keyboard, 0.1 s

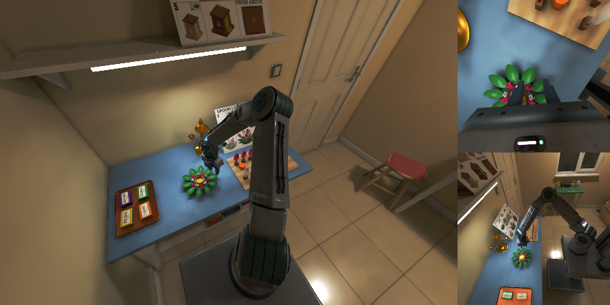R -80 726 564, 4 100 5, 78 0 -62, 38. Base. Camera 1628, 0 72 69, 100 0 0

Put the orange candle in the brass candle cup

> d16 w8 i1 q7 z10
